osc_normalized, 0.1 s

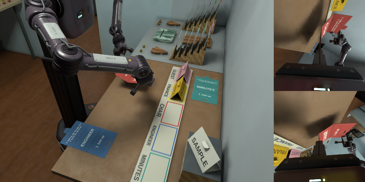R 469 -47 102, -25 73 -64, -93 -1 37, 1. L 305 69 91, 47 -86 -22, 42 0 91, 0. Base. Camera 727 -888 783, -24 71 -66, 94 33 0

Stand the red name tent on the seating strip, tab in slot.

[0.019, -0.027, -0.009, 0.010, -0.116, -0.002, 1.00, 0.062, -0.020, 0.023, -0.002, 0.106, -0.005, 1.00, 0.000, 0.000, 0.000]
